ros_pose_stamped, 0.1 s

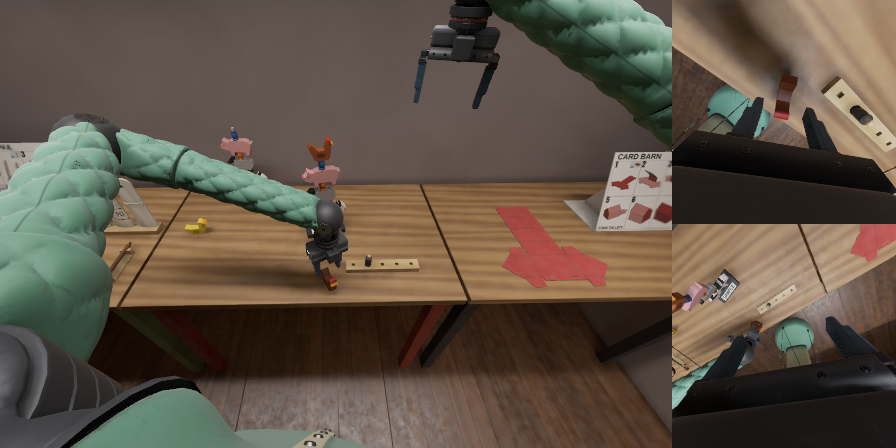R 761 -27 546, 0 0 -100, 0 -100 0, 110. L 579 188 96, 0 0 -100, 71 -70 0, 56. Base. Camera 144 26 740, 68 21 -70, 30 -96 0
right_pose: {position: {x: 0.7615, y: -0.0273, z: 0.5462}, orientation: {x: 1.000, y: 0.000, z: -0.001, w: 0.001}}
right_gripper: {position: 0.1100}
left_pose: {position: {x: 0.5786, y: 0.1877, z: 0.0963}, orientation: {x: 0.923, y: 0.385, z: 0.001, w: 0.000}}
left_gripper: {position: 0.0558}
base: {forward: 0.0000, left: 0.0000, turn_left: 0.000}

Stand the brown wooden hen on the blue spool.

right_pose: {position: {x: 0.7616, y: -0.0277, z: 0.5455}, orientation: {x: 1.000, y: 0.000, z: -0.001, w: 0.001}}
left_pose: {position: {x: 0.5773, y: 0.1858, z: 0.0928}, orientation: {x: 0.923, y: 0.385, z: 0.000, w: 0.000}}
base: {forward: 0.0001, left: 0.0001, turn_left: 0.000}
